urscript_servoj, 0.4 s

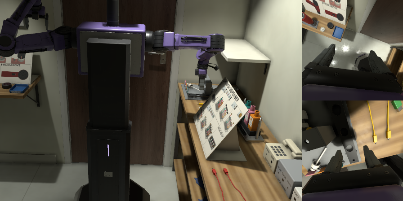R joints 61 100 92 104 -71 -78 -58, 342 -551 93, -5 -3 -100, -99 9 4, 60. L joints 105 124 127 138 -21 -136 -103, 258 449 450, 41 14 -90, 19 -98 -7, 94. Torso joints 824. Base. Camera -1540 -154 828, 91 -4 -41, -2 -100 5
servoj([1.0696, 1.7485, 1.6084, 1.8153, -1.2444, -1.3679, -1.0053]) # right
rq_move(93) # right
servoj([1.8299, 2.1641, 2.2140, 2.4090, -0.3691, -2.3785, -1.8008]) # left
rq_move(0) # left
set_torso([0.824])
set_base([0.000, 0.000, 0.0000])

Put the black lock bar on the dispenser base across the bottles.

servoj([1.0735, 1.7131, 1.5610, 1.7507, -1.2542, -1.2452, -1.1798]) # right
set_base([0.000, 0.000, -0.0004])
